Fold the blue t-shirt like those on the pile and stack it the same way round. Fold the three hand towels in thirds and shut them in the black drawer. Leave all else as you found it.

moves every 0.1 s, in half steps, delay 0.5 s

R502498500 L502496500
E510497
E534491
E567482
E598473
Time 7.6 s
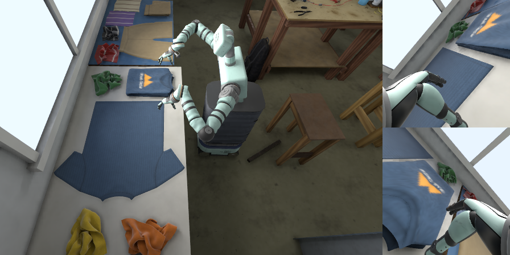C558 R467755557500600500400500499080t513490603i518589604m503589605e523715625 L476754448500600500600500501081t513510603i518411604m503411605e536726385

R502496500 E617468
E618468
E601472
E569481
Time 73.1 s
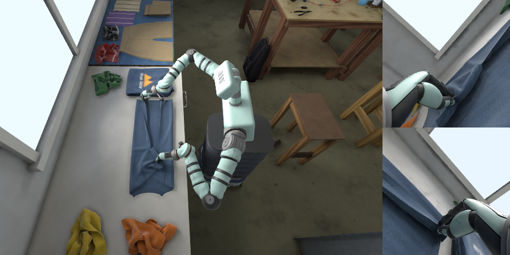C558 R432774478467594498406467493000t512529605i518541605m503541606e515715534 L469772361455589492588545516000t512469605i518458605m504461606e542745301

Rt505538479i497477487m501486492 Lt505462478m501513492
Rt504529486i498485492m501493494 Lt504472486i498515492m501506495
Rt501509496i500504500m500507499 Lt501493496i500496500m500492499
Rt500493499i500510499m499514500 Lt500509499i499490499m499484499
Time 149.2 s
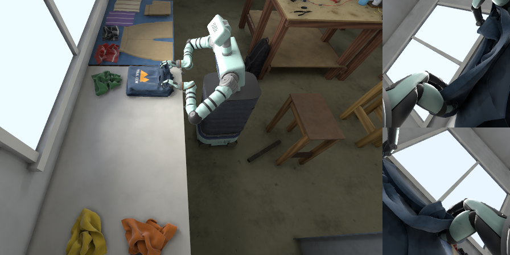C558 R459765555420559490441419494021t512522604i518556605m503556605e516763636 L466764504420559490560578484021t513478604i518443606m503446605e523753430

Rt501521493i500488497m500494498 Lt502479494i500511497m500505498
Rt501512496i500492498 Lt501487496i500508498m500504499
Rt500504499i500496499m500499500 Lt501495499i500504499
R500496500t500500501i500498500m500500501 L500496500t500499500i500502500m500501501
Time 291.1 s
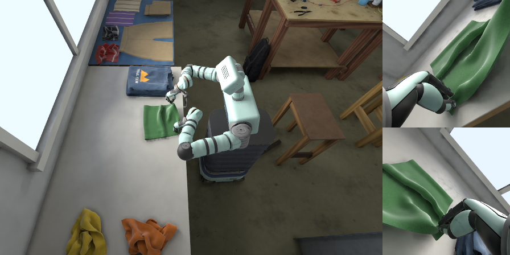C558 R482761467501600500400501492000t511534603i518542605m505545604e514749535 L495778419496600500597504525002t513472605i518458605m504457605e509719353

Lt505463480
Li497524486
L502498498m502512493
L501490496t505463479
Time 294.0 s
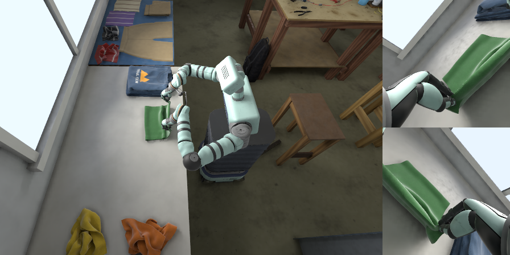C558 R474756466508600501401508491000t511534603i518542605m505545604e510744532 L479755409508600501599492510000t513470605i518458605m504460605e517713338

R458518498502500486500e488514460 L460516496502500486500
R460520496502500488500 L462520496500500486500
R464522497502500488500 L466522497500500488500
R468524497502500488500 L468524495502500488500
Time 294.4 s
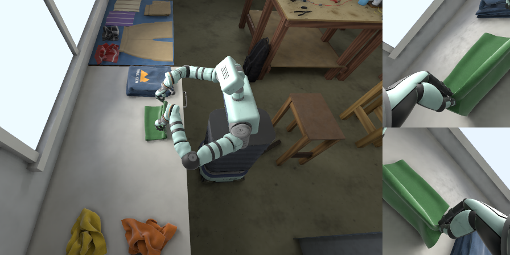C558 R466756465518598501402518491000t511534603i518542605m505545604e507744526 L470756408518598502598482509000t513470605i518458605m504460605e515715341

R472526496502500488500 L468526495502500488500
R476526496501500490500 L472530496500500488500
R480526499501500490500 L478530497499500490500
R484526500501500490500 L484530498501500492500
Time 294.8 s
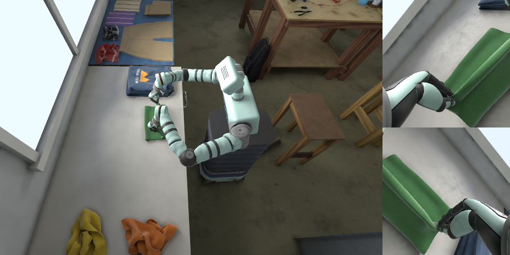C558 R455761464530595503405530491000t511535603i518542605m505545604e503746516 L460761408530595503595469508000t513470605i518458605m504460605e511720347

R490524501499500492500 L488526498501500492500
R496514501 L496514499
hold
L504498499
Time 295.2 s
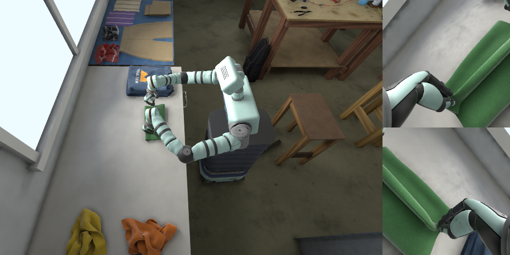C558 R449766463538592503408539492000t511535603i518542605m505545604e502747511 L454766407539592504592461508000t513470605i518458605m504460605e509723352

hold
hold
Rt507531482 Lt504464480
Rt505522489i498486492m499495497 Lt503473487i498515492m500504496
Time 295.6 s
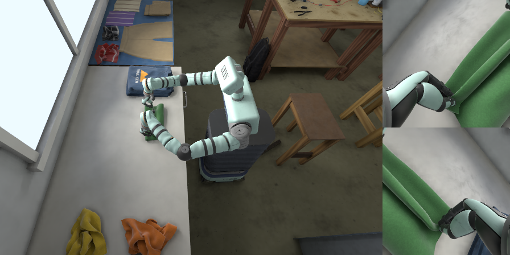C558 R446772463544590503411544492000t511535603i518542605m505545604e502748508 L451772407544590504589456508000t513470605i518458605m504460605e508726356

Rt503502498i499504499m499506500 Lt500493497i499495500m500491500
Rt502487501i499514500m499513501 Lt499508500i500489500m500482501
Rt503484501i499515499m500513501 Lt499511500i500484500m500484501
Rt502484502i500513500m500510501 Lt500513500i500486499m500489500
Rt500493501i500505500m500503500 L502496500t500506500i500493500m500496500
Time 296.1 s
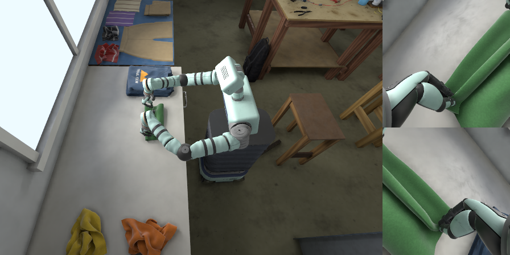C558 R446772463544590503411544492000t511535603i518543605m504545604e502748508 L451772407544590504589456508000t513471605i518458605m504459605e508726355

Rt500499500 Li500499500
Lt500499500m500501500
Rt500501500i500499500 Lt500499500m500501500
hold
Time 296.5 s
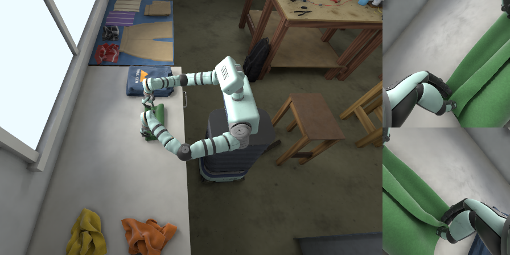C558 R446772463544590503411544492021t513523604i517556605m503557605e502748508 L451772406544590504589456508021t512477604i518445606m503443605e508726355

hold
R488488498501500504500 L488488498499500504500
R474480496501500508500 L476480496499500508500
R472476496500500512500 L474476496498500512500
R476472498500502514500 L476472496498500514500
R488466502499502518500 L486466498499500518500
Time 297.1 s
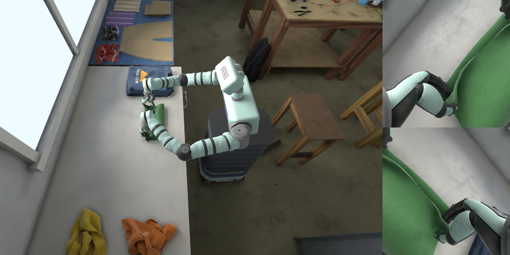C558 R446772463544590503411544492026t513520604i517559605m503559605e502748508 L451772407544590504589456508026t513480604i518441605m503441605e508726356

R497460506498500524500 L495462495498500524500
R502458510496500526500 L499460490498500526500
R504458513496500526500e509512520 L502458486498500526500
R504460515498500524500 L504460484498500524500
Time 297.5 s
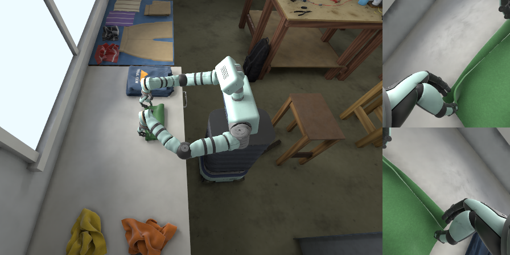C558 R441769462539592504408539492026t513520605i518559605m503559605e501745505 L446769406539592503592461508026t513480604i518441605m503441605e508724357

R504464515499500520500 L505464482497500520500
R503478509498500512500 L504478488498500512500
R501492504499500504500
hold
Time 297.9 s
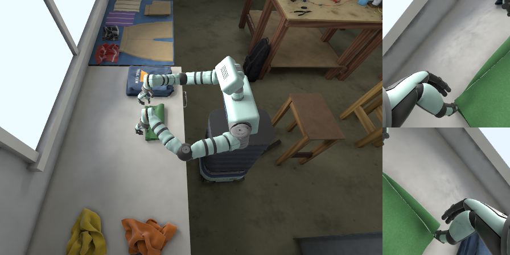C558 R439762464523597502403524492026t513520605i518559605m503559605e501745509 L443762405524597502597476508026t513480604i518441605m503441605e509722353

hold
R509494495497492504500t500497500i500503500m500503500 L516494488t500503500i500497500m500497500
R514490490497484508500t500495500i500505500m500505500 L528490474500502502500t500509500i500492500m500491500
R516490488495480507500m500504500 L533488467t500514500i500487500m500486500
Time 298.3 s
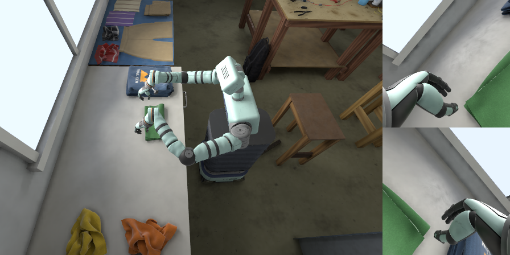C558 R438755466509600501401509492026t513520605i518559605m503559605e503747513 L443755402509600501599491509026t513480604i518441605m503441605e511719347

R516490488495480507500 L534490465t500514500i500487500m500486500
R516490490495478509500 L536492465500502500500i500491500
R516490490494476511500 L536490463500502502500m500496500
R518490488492476511500 L538488459
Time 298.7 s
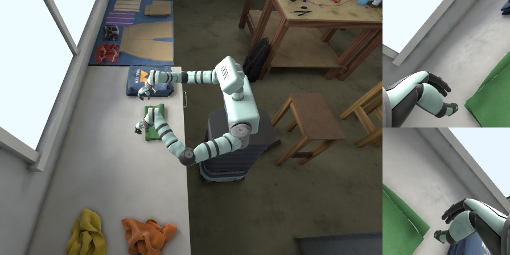C558 R439755466507600500401507488029t513519605i518560605m503561605e504748514 L445755400509600501599491508029t513482604i518439605m503440605e513719343

R520490487492474511500 L539488457500502502500
R520490487492474511500 L539488457
R518488487492474511500 L539488457500502500500
R518490488493474509500 L541488456500502502500
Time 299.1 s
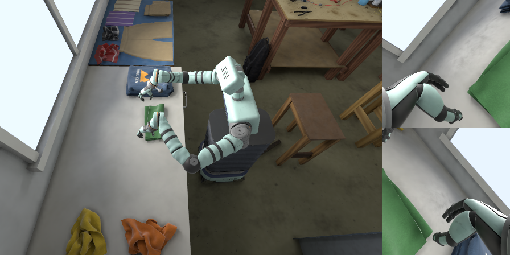C558 R441754463500600497404499471035t513515605i518563605m503564605e506751517 L452753392507600501600493507058t512496604i518425606m503425605e519718333

R516490488493474509500 L541490456
R516490486494474511500 L541490458500502500500
R516490486494474511500 L538488459
R516492488492474511500e507520491 L538490459500500502500
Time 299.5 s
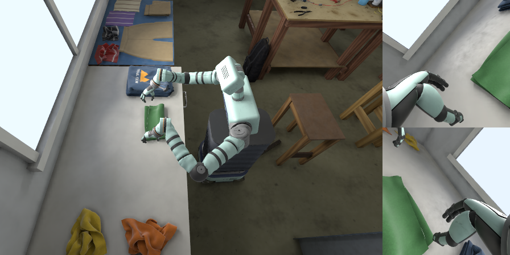C558 R444752461493599492411490456036t513515605i518563605m503564605e508754519 L459751384505600501600495506060t513497604i518425606m503424605e526717326

R516492490492476511500e507520491 L538490461500502502500
R516490490493478509500e505514493 L536490463500502502500
R514490490495478509500 L534490465
R511492492495480507500 L531490468500500500500
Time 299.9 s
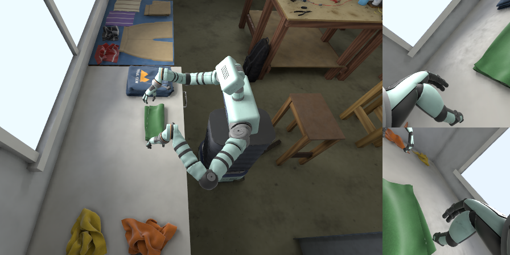C558 R447750457487598485423481440036t513515605i518563605m503564605e510757520 L468750374503600501600497504060t513497604i518425606m503424605e536715316

R511492494495482507500 L526490472500502500500
L516494484
hold
R502498500 L502496500
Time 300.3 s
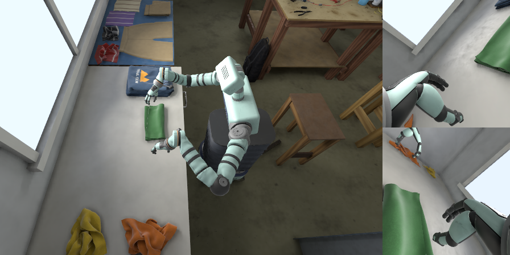C558 R450749455483596477437472428036t513515605i518563605m503564605e512761519 L475748365501600501600499503060t513497604i518425606m503424605e548711310

hold
hold
B499502495
B498506485
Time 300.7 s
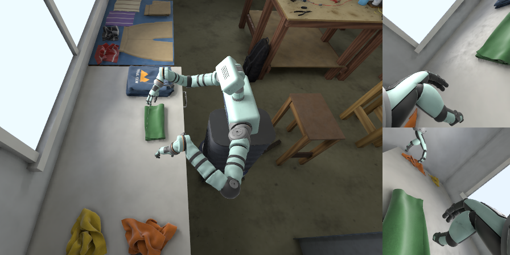C558 R452748453481594472448466421036t513515605i518563605m503564605e512762519 L481747359501600501600499502060t513497604i518425606m503424605e557708307

B496511475
B494515465
B493519455
B492523447
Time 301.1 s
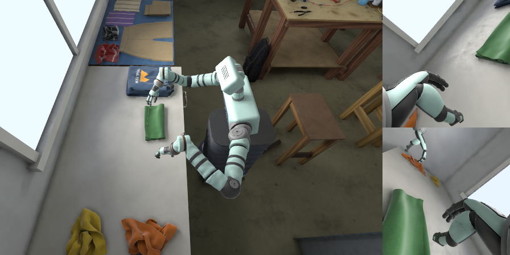C558 R452748452481594472448467422036t513515605i518563605m503564605e512762519 L481747359501600501600499502060t513497604i518425606m503424605e557708307

B491526440
B490528434
B489530428
B489532424
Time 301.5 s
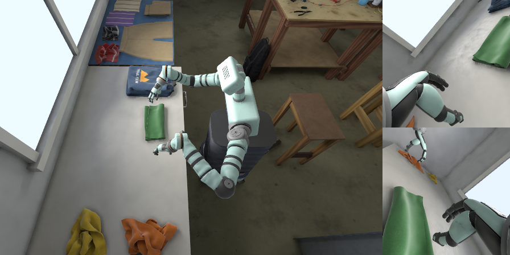C558 R455748460479594474442467426036t513515605i518563605m503564605e520762521 L477747364501600500600499495060t513497604i518425606m503424605e550708306

B489534422
B489534421
B489533422
B489533424
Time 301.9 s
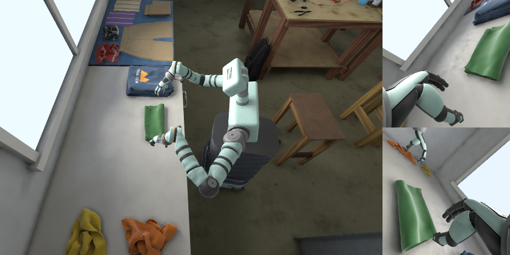C558 R466748475475594478430467437036t513515605i518563605m503564605e541762524 L470747377501600500597499477060t513497604i518425606m503424605e531708308

B489531427
B490529432
B491527438
B491523445
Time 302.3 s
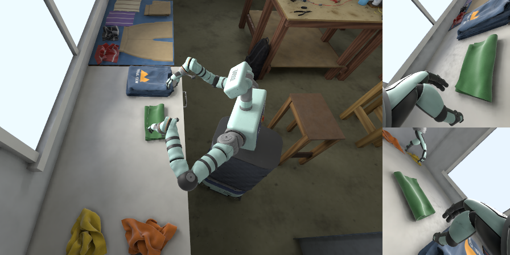C558 R484748492470594484417466455036t513515605i518563605m503564605e568762522 L465747396501600500589499455060t513497604i518425606m503424605e508708314

B492519453
B494516463
L504496502 B496512473
B498507483
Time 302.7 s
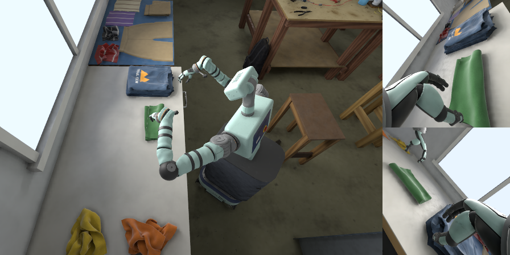C558 R504748504468594491409466475036t513515605i518563605m503564605e593762515 L464747415501600500577499436060t513497604i518425606m503424605e488708326

hold
hold
hold
hold
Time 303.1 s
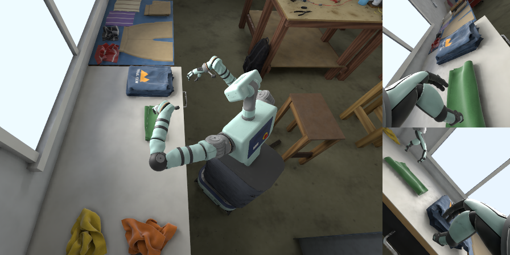C558 R519748510467594496406466489036t513515605i518563605m503564605e608762507 L466747427501600500567499426060t513497604i518425606m503424605e477708335

hold
hold
hold
hold
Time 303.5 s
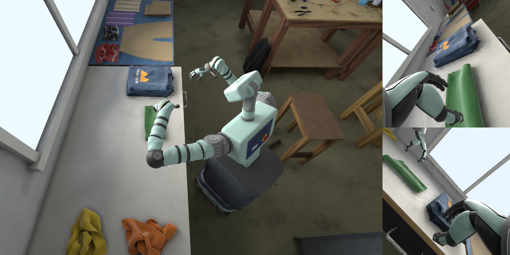C558 R522748511467594497406467492036t513515605i518563605m503564605e611762505 L467747430501600499564499424060t513497604i518425606m503424605e474708338

R501516499
R501536499500500503500
R503546500
R501550501
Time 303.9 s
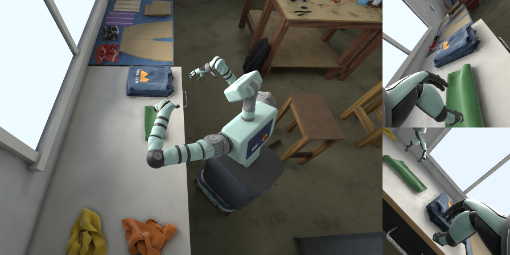C558 R522748511467594497406467491036t513515605i518563605m503564605e611762505 L467747430501600500565499424060t513497604i518425606m503424605e474708338

R501552501500500503500
R499554501e506540468
R497556500500502503500
R496558501500502503500
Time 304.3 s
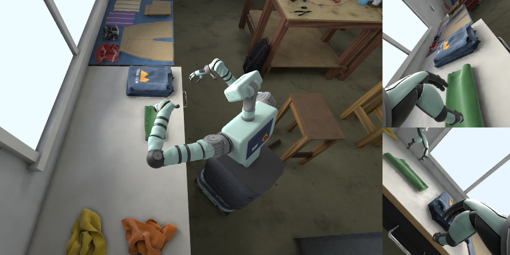C558 R522754511466594497406466492036t513515605i518563605m503564605e612765504 L467747430501600500565499424060t513497604i518425606m503424605e474708338

R496560501500500503500
R494560500500500503500
R492558500500502503500
R487554501500502503500
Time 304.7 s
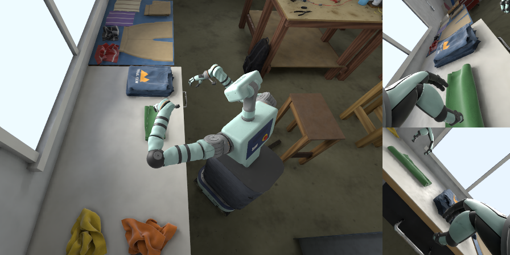C558 R521766511464593497407464492036t513515605i518563605m503564605e614773498 L467747430501600499565499424060t513497604i518425606m503424605e474708338

R486552499501502504500e488520470
R486550497e487518471
R486544497e488512478
R486536497500502503500
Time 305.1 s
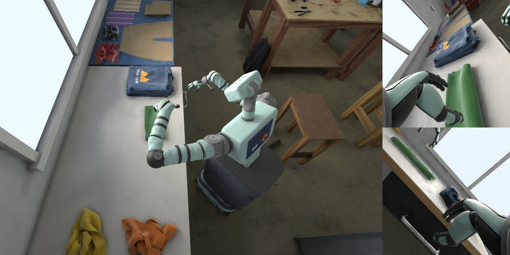C558 R519780512462593497408462492036t513515605i518563605m503564605e616780492 L467747430501600500565499424060t513497604i518425606m503424605e474708338

R493520498
R499504499
hold
hold
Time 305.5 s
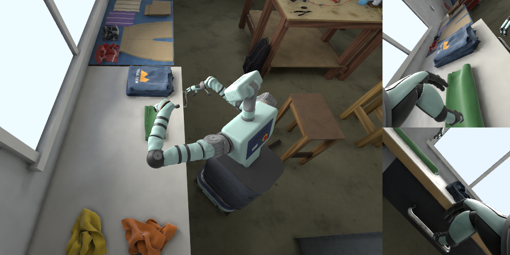C558 R516792511460592497408460493036t513515605i518563605m503564605e615785485 L467747430501600500565499424060t513497604i518425606m503424605e474708338

hold
hold
R503496500
R504496502
hold
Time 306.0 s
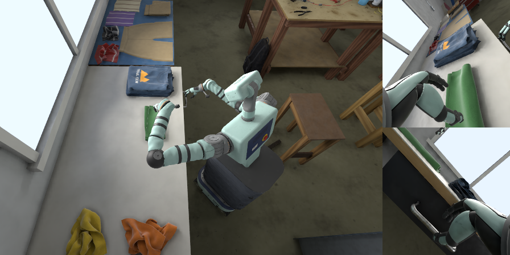C558 R514796511459591497409459494036t513515605i518563605m503564605e614786483 L467747430501600500565499424060t513497604i518425606m503424605e474708338

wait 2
R497504500t500501500i500499500m500499500
R492514500
R492518500
R492520500
R492520500
R490520498501500499500
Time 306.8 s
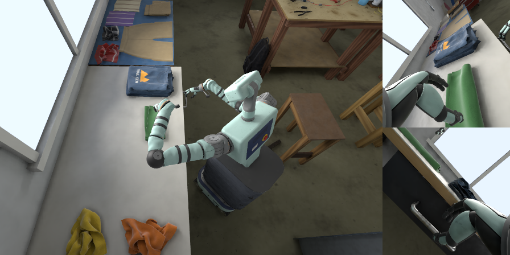C558 R514796512459591498409459494036t513515605i518563605m503564605e614786483 L467747430501600500565499424060t513497604i518425606m503424605e474708338

R490518498
R493516498500500500500
R497508500
R500500500
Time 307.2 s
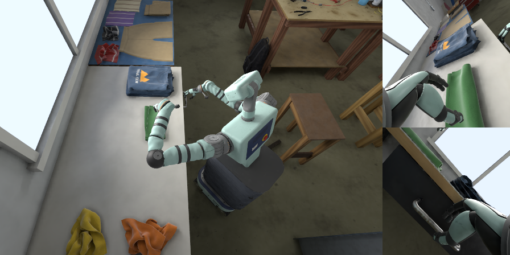C558 R511801512459591497409459494034t513516605i518563605m503563605e612786482 L467747430501600500565499424060t513497604i518425606m503424605e474708338

hold
hold
Rt500505500i500496500m500495500
hold
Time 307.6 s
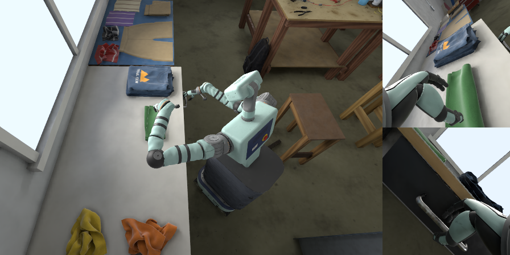C558 R509805511460592498409460494034t513516605i518563605m503563605e610786481 L467747430501600500565499424060t513497604i518425606m503424605e474708338

Rt500505500i500496500m500495500
Rt500504500i500496500m500495500
Rt500504500i500496500m500495500
Rt499504500i500496500m500495500
Rt499504500i500496500m500495500
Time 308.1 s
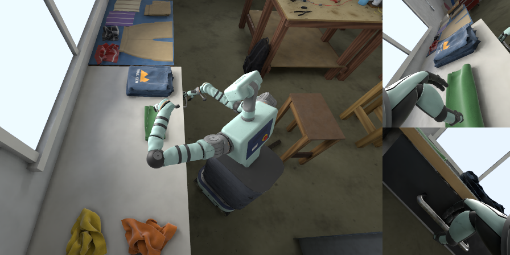C558 R509806511460592498409460494029t513518605i517561605m503560605e610786481 L467747430501600500565499424060t513497604i518425606m503424605e474708338

Rt500505500i500496500m500495500
Rt500505500i500496500m500500499
Rt500505500i500496500m500501499
Rt500505500i501500500
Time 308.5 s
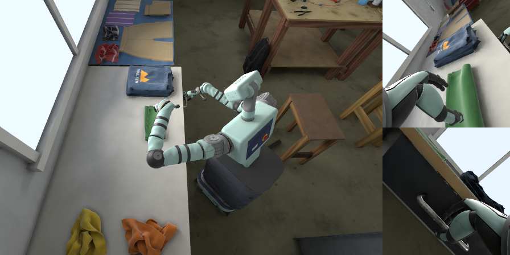C558 R509806511460592498409460494019t513523605i517556605m503554605e610786481 L467747430501600500565499424060t513497604i518425606m503424605e474708338

Rt500502500i500499500
Rt501513495i499491497m500496499
Rt503525488i499482493m500491497
Rt505532481i499476488m501488495
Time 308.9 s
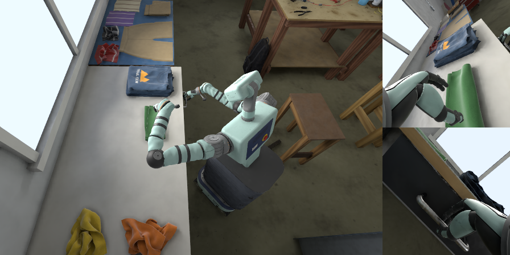C558 R509806511460592498409460494010t513529605i518551605m503552605e610786481 L467747430501600500565499424060t513497604i518425606m503424605e474708338

hold
Ri498477488m501488494
Rt504529483
Rm500490495
hold
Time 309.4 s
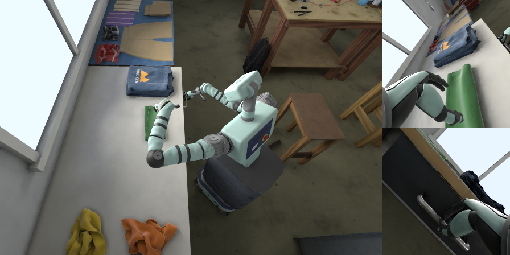C558 R509806512460592497409460494004t513533604i518550605m503551605e610786481 L467747430501600499565499424060t513497604i518425606m503424605e474708338

hold
hold
hold
hold
R510486499
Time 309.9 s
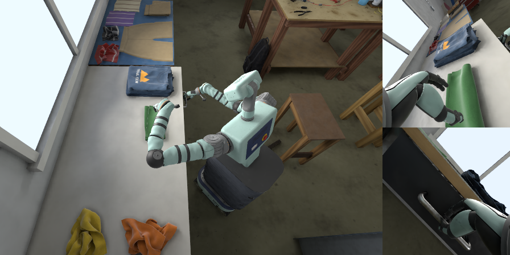C558 R509807512460592497408460494001t513535603i518548605m505549604e610786481 L466747430501600499565499424060t513497604i518425606m503424605e474708337

R521486499
R528486501
R533486500
R535486500
R535486500
R534488501
R534486501
R535486500
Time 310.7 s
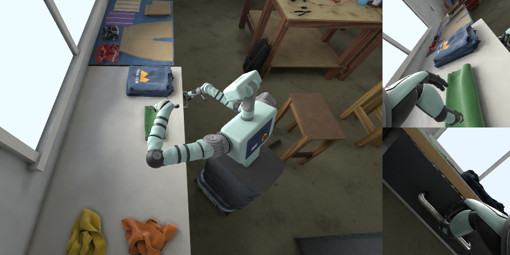C558 R512807512460592498408460494001t513535603i518548605m505549604e614788481 L466747430501600499565499424060t513497604i518425606m503424605e474708337

R538486500
R538488500
R538486500
R538486500
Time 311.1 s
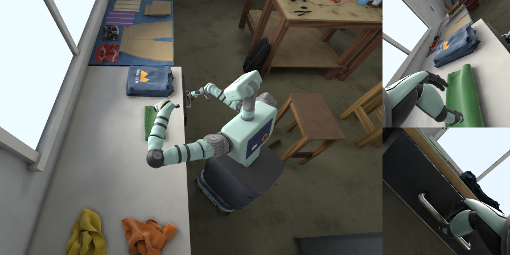C558 R518807512460592498409460494001t513535603i518548605m505549604e618789480 L467747430501600499565499424060t513497604i518425606m503424605e474708337

R538488500
R540488499
R541488500
R541486500
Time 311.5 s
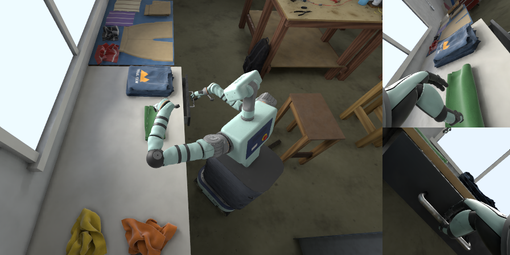C558 R526807513460592498409460494001t513535603i518548605m505549604e626790480 L467747430501600499564499424060t513497604i518425606m503424605e474708337

R538488500
R538488500
R538488500
R538488500
